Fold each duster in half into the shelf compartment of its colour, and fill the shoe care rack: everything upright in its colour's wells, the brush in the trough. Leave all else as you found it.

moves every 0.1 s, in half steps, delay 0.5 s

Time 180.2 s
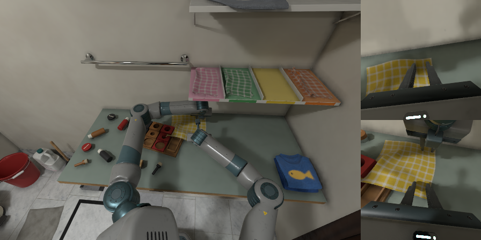C545 R523707417506577563600500491033e572657307 L530707462506586552600499490034e442653414

R515506497 L514506496
R517506496 L517506496
R519506497 L517506496
R519506497 L517506496
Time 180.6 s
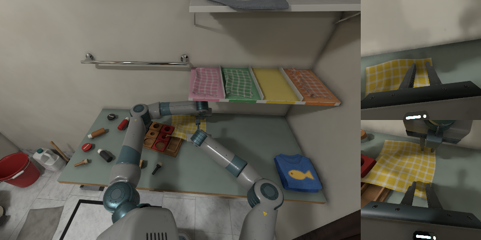C545 R523707416506577564600500491033e572657307 L530707461506585552600499490034e443653414

R519506497 L517506496
R519506497 L517504496
R519506497 L517504496
R519506497 L517504496
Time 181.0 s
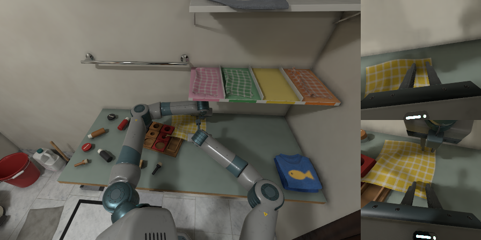C545 R524707416505577564600500492032e573658306 L531707461505585552600500491033e445653414

R521506498 L517506496500500500500
R521506498 L517504496
R521506498 L517504496
R519506497 L517506496
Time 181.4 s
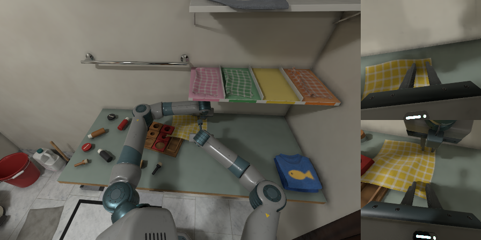C545 R526707416505577564600501492032e575658305 L533707461505585552600500491033e447653414

R519506497 L517506496
R519506497 L517506496
R519506497 L517504496
R519506497 L515506497
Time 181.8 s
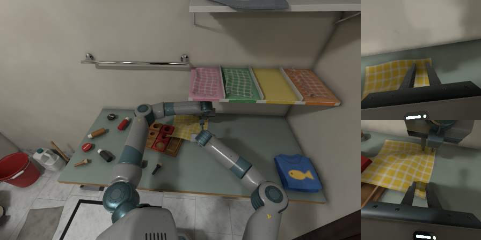C545 R529707416505577563600501492032e576658305 L536707461505585552600500491033e449653414

R519506497 L515506497
hold
hold
hold
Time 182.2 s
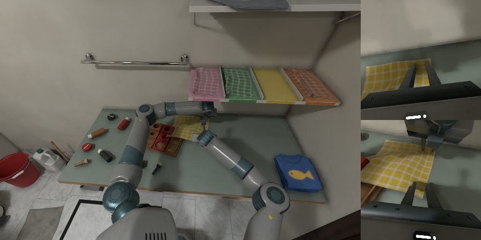C545 R531707416505577563600501491033e577658304 L538707461505585552600500491033e451653414

L505506497
hold
hold
R502494499
